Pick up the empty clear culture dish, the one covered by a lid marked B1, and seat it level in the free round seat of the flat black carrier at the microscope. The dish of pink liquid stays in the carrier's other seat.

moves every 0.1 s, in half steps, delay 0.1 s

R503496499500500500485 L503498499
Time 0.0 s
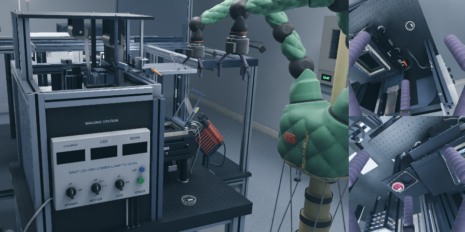C516 R527584733500600500543500410102e607488745 L558564619500600500543500410102e645489613

R512502492
R525508482499500502500
R543520468501498503500 L505496498
R557528456500496504500
R573538443500496504500
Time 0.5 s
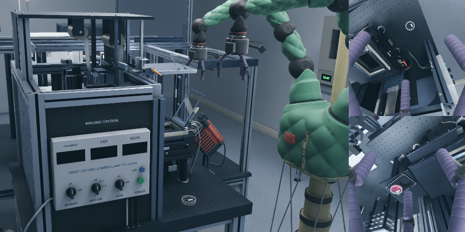C516 R531586730499600500544500410087e609487745 L558564619500600500543500410102e645489613

R583546435500496506500
R590552427500496506500
R592556423501494509500
R591560421500494511500
R587562419500492511500
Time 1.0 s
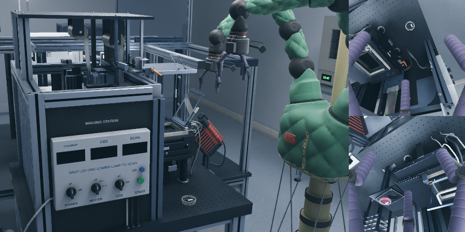C516 R549598715494600501547504412087e616483743 L559564619500600500543500410102e645489613

R578566415499492513500
R564572412498490514500
R548576405497488518500
R530578400498486521500
R515578394496486520500
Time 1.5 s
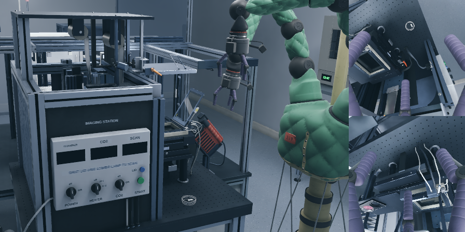C516 R563614696483599500552509415087e613485737 L559564619500600500543500410102e645489613

R504576389497486518500
R494574389496486516500
R485572390496488516500e440568404
R476572391497488514500
R469572392497488512500
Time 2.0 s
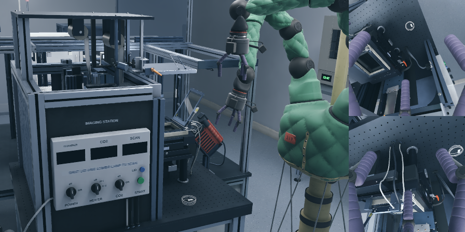C516 R562631673471596496559515421087e599496719 L559564619500600500543500410102e645489613

R459572395498488510500
R454570397496488509500
R446570400497490507500
R443570403497490507500
R437570405498490506500
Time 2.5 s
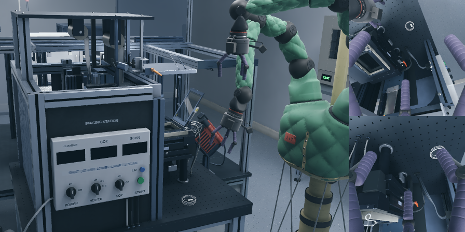C516 R553647650466594492565517426087e589513699 L559564619500600500543500410102e646489613

R437570407498490504500
R434570408498490504500
R431572411498490504500
R431570415498490504500
R432568424498492504500
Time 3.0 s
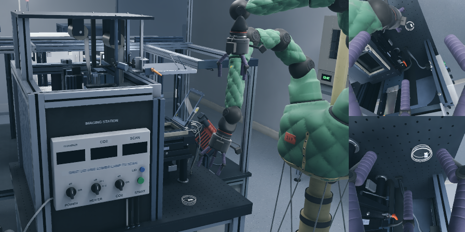C516 R539664630466593489570518431087e580532683 L559564618500600500543500410102e646489613

R438562436498494504500
R445554449
R456542465499496502500
R465530479499498502500
R478518491
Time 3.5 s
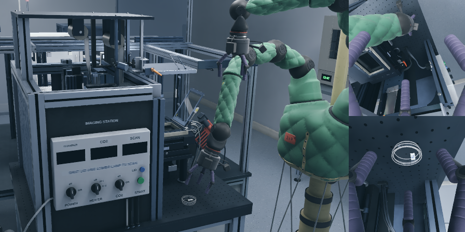C516 R528676618465593488573519434087e576550673 L559564618500600500543500410102e646489613

R488508497
hold
hold
hold
hold
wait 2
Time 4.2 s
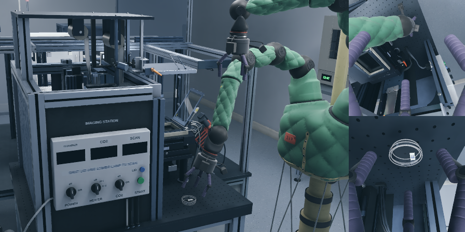C516 R525679616465593488573519434087e575555672 L559564618500600500543500410102e646489613

R503492503
hold
hold
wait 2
R492506499
R480516496
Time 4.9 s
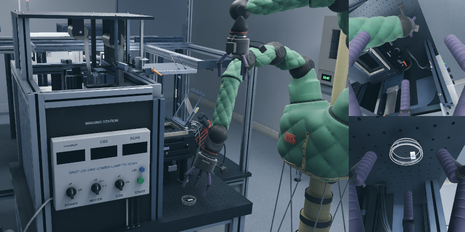C516 R525678616465593488573519434087e575554672 L559564618500600500543500410102e646489613

R469524492
R465528490
R470526490
R479522494
R486512497
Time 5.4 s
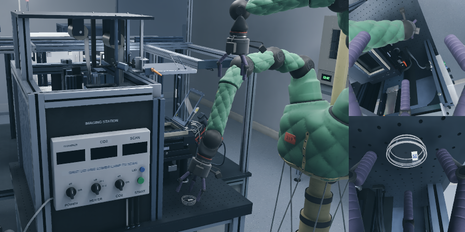C516 R519684615465593488573519434087e574562671 L559564618500600500543500410102e646489613

R494506500
hold
hold
hold
R502496501500500500468
hold
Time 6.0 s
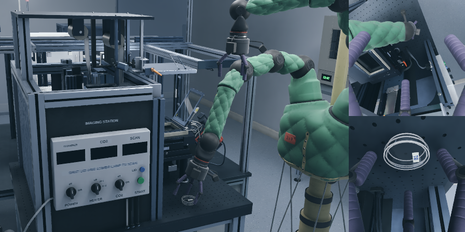C516 R517686614465593488573519434087e574565670 L559564618500600500543500410102e646489613

hold
hold
hold
hold
hold
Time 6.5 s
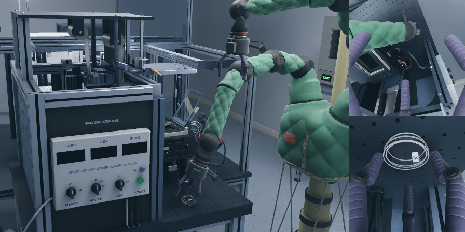C516 R517686614465593488573519434069e574565670 L559564618500600500543500410102e646489613

hold
R503490503
R503482503
R507470503
R517464507
R536472513
R554486520
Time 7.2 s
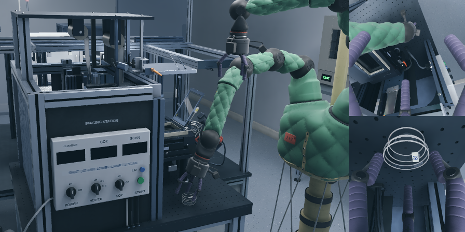C516 R518682614465593487573519434069e574561671 L559564618500600500543500410102e646489613

R569496526
R571502527
R562514523e506492502
R545526516
R527532509
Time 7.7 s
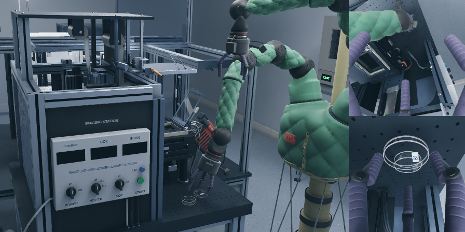C516 R530682619465593487573519434069e576555673 L559564619500600500543500410102e646489613

R511530505
R506520502
R501510503500500500518
R504504502
hold
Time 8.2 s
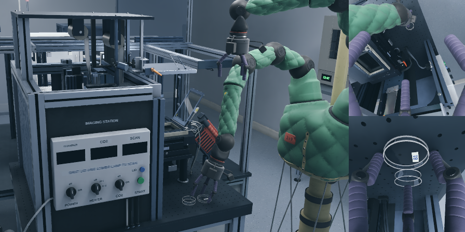C516 R533688620465593488573519434069e576559672 L559564618500600500543500410102e646489613

hold
hold
hold
hold
hold
R494488500
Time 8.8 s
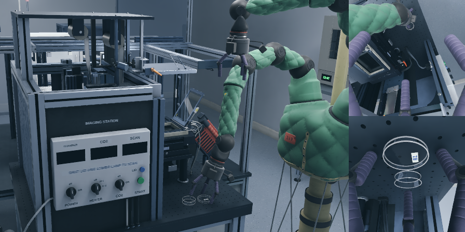C516 R534688620465593488573519434087e576559672 L559564618500600500543500410102e646489613

R486480497
R473476491
R464478487
R455482484
R449486483
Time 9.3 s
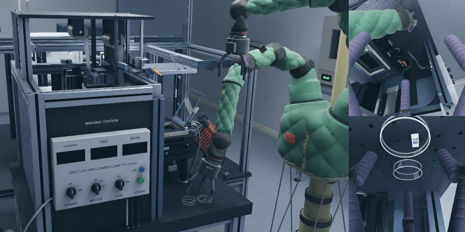C516 R528685618465593488573519434087e575558672 L559564618500600500543500410102e646489613

R453494483
R459500485
R470508490
R477508493
R486508497
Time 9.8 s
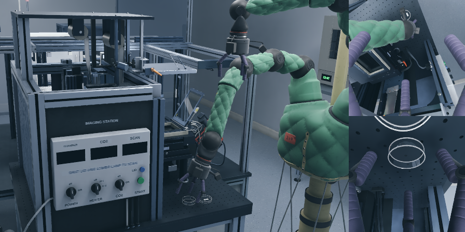C516 R519685614465593488573519434087e574563671 L559564618500600500543500410102e646489613

hold
R497500501499500502500
hold
hold
R504496502500500500460
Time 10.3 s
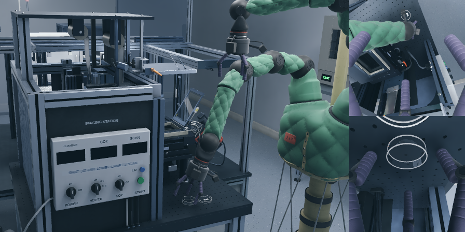C516 R517687614465593488573519434087e574565670 L559564618500600500543500410102e646489613

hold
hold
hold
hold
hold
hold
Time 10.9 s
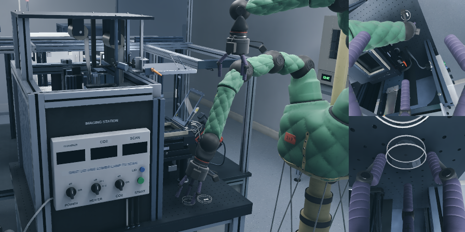C516 R517686614465593488573519434061e574565670 L559564618500600500543500410102e646489613

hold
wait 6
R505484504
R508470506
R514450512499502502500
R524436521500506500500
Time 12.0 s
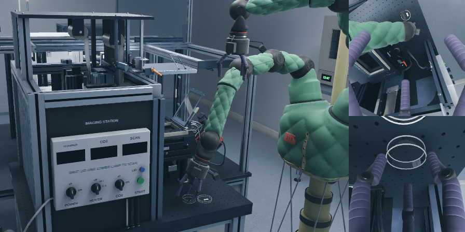C516 R518685614465593488573519434061e574563671 L559564618500600500543500410102e646489613

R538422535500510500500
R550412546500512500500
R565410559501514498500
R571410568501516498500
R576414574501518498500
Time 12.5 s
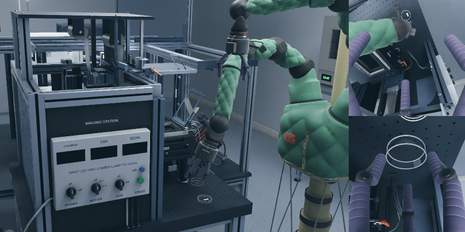C516 R526669621463592489568519429063e576544676 L559564618500600500543500410102e646489613

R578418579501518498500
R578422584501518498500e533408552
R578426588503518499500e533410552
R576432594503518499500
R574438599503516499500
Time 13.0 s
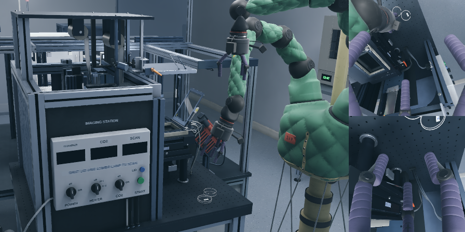C516 R542651638463593494558518421058e583522688 L559564619500600500543500410102e646489613

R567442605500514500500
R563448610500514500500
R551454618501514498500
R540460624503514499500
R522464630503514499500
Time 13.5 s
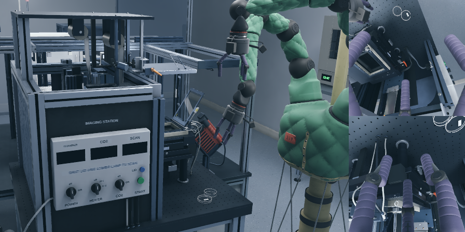C516 R557638664462593498549518415047e593507704 L559564619500600500543500410102e646489613

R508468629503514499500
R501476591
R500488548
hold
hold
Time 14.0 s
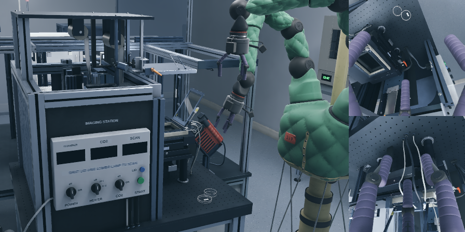C516 R558633683463593501543518412047e599500721 L559564619500600500543500410102e645489613

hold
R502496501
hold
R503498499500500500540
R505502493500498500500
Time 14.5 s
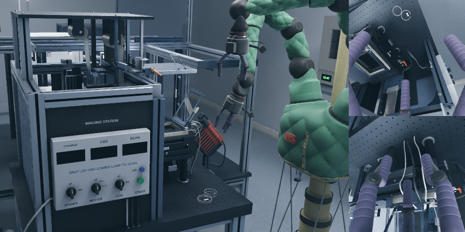C516 R558634684463593502543519412047e599500721 L559564619500600500543500410102e645489613

R507510483500496500500
R508520469500492500500
R509530456499490502500
R510542439500486500500
R511554427500484500500
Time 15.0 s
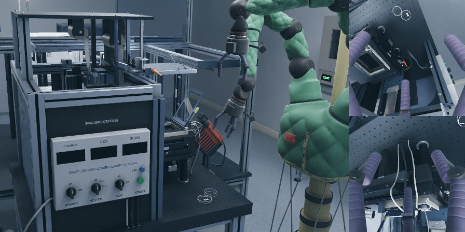C516 R559638678463593500547519414085e597503717 L559564619500600500543500410102e645489613

R507564414500480500500
R503568408499480502500
R496570405497478501500
R489572407497478501500
R484574407497478501500
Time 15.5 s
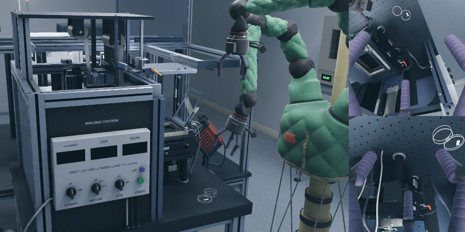C516 R559653659463593495559519421087e590516702 L559564619500600500543500410102e645489613

R481576410498478499500
R478574416500478500500
R475572425499480502500
R475568440497484501500
R477562456497490501500
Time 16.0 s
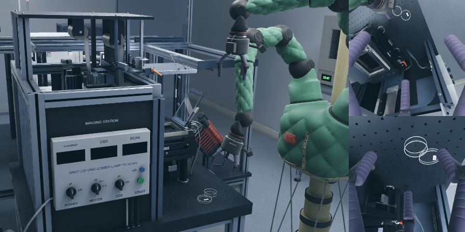C516 R554670640464593490570519431087e584533687 L559564618500600500543500410102e646489613

R479548472
R483534484
R488518493
hold
R500500500500498500500
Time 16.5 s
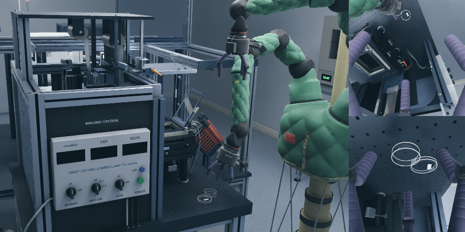C516 R550679635465593488572519434087e581545682 L559564618500600500543500410102e646489613

R502498501
hold
hold
R494502500
R480508496
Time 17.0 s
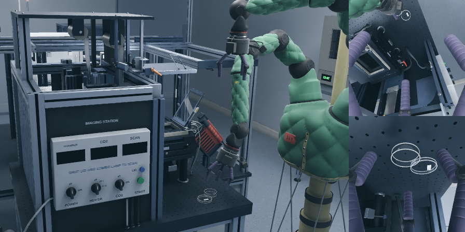C516 R550680635465593488573519434087e581545682 L559564618500600500543500410102e646489613

R469518492
R463524489
R467526491
R473522493
R483516495
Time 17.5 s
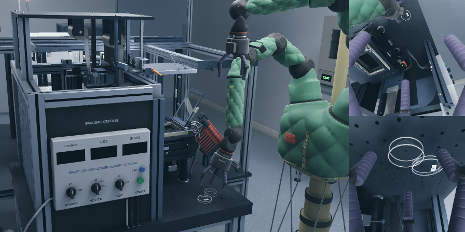C516 R543685633465593488573519434087e578550681 L559564618500600500543500410102e646489613

R491508496
hold
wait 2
R501496503500500500461
hold
hold
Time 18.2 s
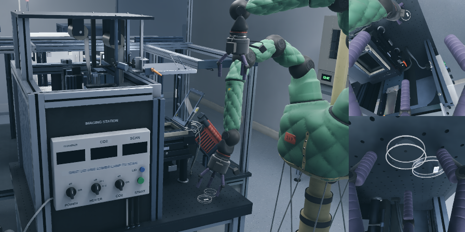C516 R541686632465593488573519434087e577553681 L559564619500600500543500410102e646489613

R502498501
hold
hold
hold
hold
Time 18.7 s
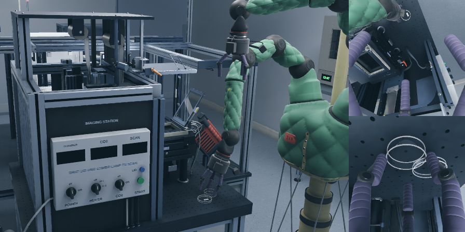C516 R541687633465593488573519434060e577553681 L559564618500600500543500410102e646489613

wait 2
R502486501e494488500
R502472501e496478500
R504456502e497466501
R506448502e500456504
R511442505
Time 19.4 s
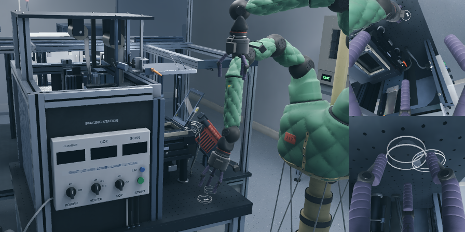C516 R541682633465593488573519434060e577550681 L559564618500600500543500410102e646489613

R515440506
R519448506
R519458508
R513474505
R507486503
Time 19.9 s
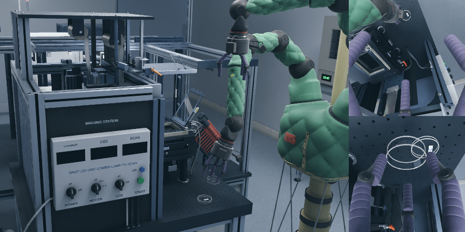C516 R544672634465593488573519434060e579539683 L559564619500600500543500410102e646489613

hold
hold
R513492505
R523484514
R535470525499504502500
R539458537499506502500
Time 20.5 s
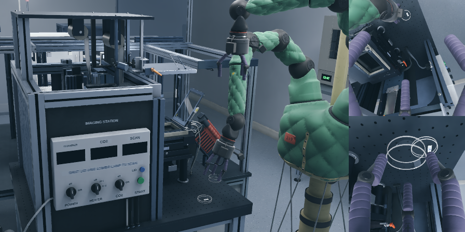C516 R546670634465593488573519434060e580537683 L559564618500600500543500410102e646489613

R539442557500512500500
R535430573501514498500
R530424590501518498500
R528424600501520498500
R527428608500522500500
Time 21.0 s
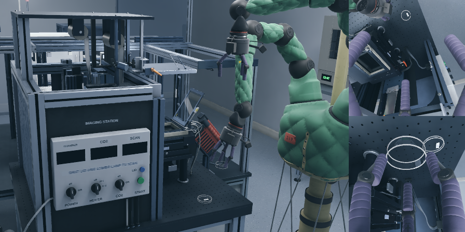C516 R553658647464593490567519428060e586524693 L559564618500600500543500410102e646489613

R527432615502522501500
R523436618502520501500
R518440620503520499500e528442585
R510444623501520498500
R503448624501522498500
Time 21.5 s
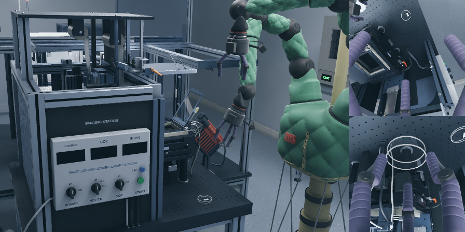C516 R558643671462593495556518419060e594509712 L559564619500600500543500410102e645489613

R492450624502522501500
R482452622502520501500
R468454621503520499500
R456456618503520499500
R444460615503520499500
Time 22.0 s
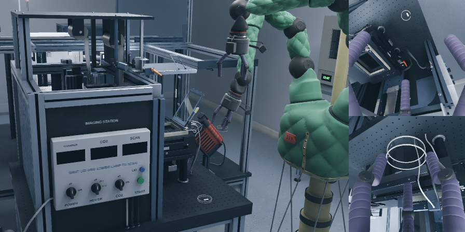C516 R556633698462593501543518412060e602499731 L559564619500600500543500410102e645489613

R433462611502518501500
R423464603500518500500
R416466595500520500500
R408468588502522501500
R401470578502522501500
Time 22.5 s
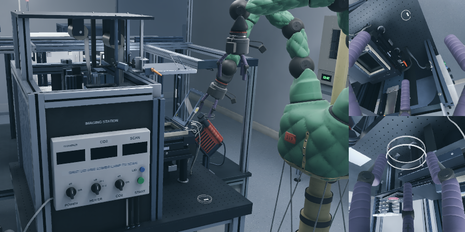C516 R541625721464593506530518406060e604495742 L559564619500600500543500410102e645489613

R394472569502520501500
R387474560502520501500
R382480547501520503500
R378488534501520503500
R376496523499518502500
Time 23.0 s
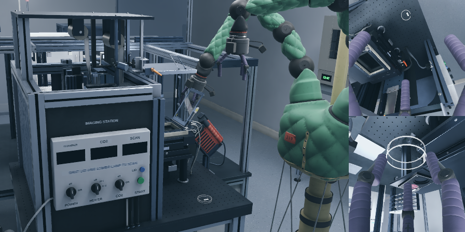C516 R517620736465593512515519403060e595498745 L559564619500600500543500410102e645489613

R376502512500514500500
R381508501501510503500
R388514493501508503500
R406516487
R421514487
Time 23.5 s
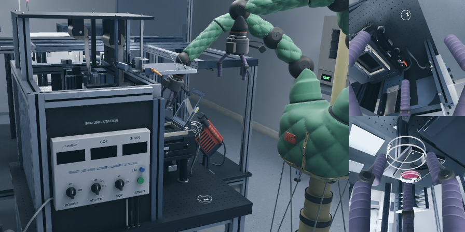C516 R490622739467593516505518402060e580512742 L558564619500600500543500410102e646489613

R444512488
R461508489
R481502492
R493498495
hold
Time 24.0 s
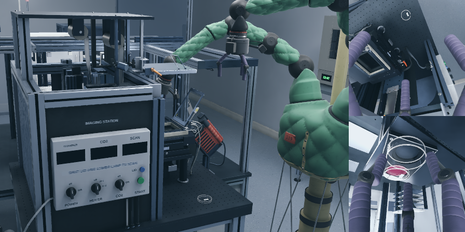C516 R478625737467593516504518402060e572522738 L559564619500600500543500410102e646488613

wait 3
R503496497
hold
hold
R495498502
R486500507
R477504514
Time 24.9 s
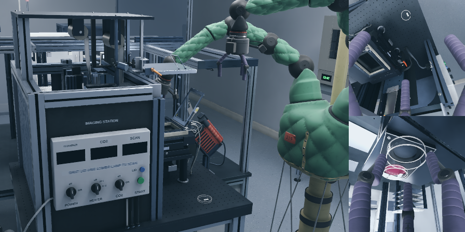C516 R477625737466593516504519402060e572522738 L559564619500600500543500410102e646489613

R471504518
R473510517
R479512513
R491512507
R497510503
